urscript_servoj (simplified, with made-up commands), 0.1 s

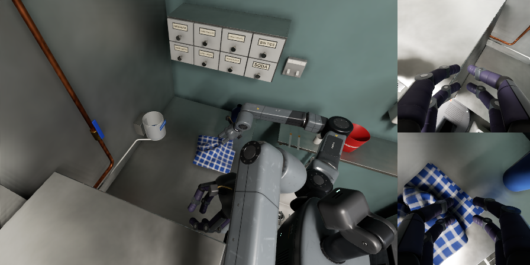R joints 88 111 -92 114 -105 68 -49, 472 -576 63, 31 -21 -93, -57 -82 0, 40, tips 22 -30 176, 22 29 176, -22 29 176, -22 -30 176. L joints 145 32 -88 106 -76 115 8, 420 60 497, 56 32 -77, 50 -87 0, 14, tips 22 16 176, 22 -17 176, -22 -16 176, -22 16 176. Torso joints 647. Camera 364 235 1078, 22 -60 -77, -93 -36 1
right: servoj([1.5275, 1.9452, -1.6100, 1.9917, -1.8353, 1.1911, -0.8585])
right: rq_move(188)
right: set_thumb([0.022, -0.030, 0.176])
right: set_index([0.022, 0.029, 0.176])
right: set_middle([-0.022, 0.029, 0.176])
right: set_ring([-0.022, -0.030, 0.176])
left: servoj([2.5264, 0.5537, -1.5327, 1.8519, -1.3291, 2.0100, 0.1460])
left: rq_move(231)
left: set_thumb([0.022, 0.016, 0.176])
left: set_index([0.022, -0.017, 0.176])
left: set_middle([-0.022, -0.016, 0.176])
left: set_ring([-0.022, 0.016, 0.176])
set_torso([0.647])

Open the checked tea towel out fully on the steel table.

right: servoj([1.5250, 1.9388, -1.6112, 1.9875, -1.8408, 1.1919, -0.8422])
right: set_index([0.022, 0.030, 0.176])
left: set_thumb([0.022, 0.016, 0.175])
